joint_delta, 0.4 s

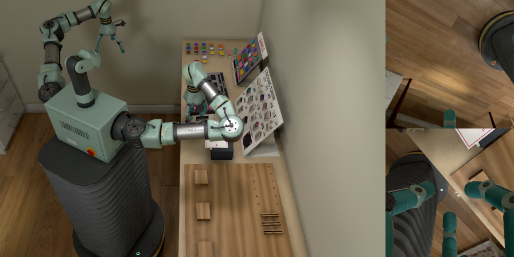R joints 103 67 -74 131 -123 139 -37, 339 -317 301, 3 -3 -100, -62 -78 0, 40, tips 0 -28 147, 24 14 146, -24 14 146. L joints 111 44 -100 75 -118 122 -101, 560 328 310, 0 0 -100, 0 -100 0, 142, tips 0 82 147, 71 -41 147, -71 -41 147. Torso joints 356. Base. Camera -634 -809 1391, 60 31 -74, 48 -88 2

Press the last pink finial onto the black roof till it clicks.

R507514500509506508491501t500500500i499499500m500500500 B500500500
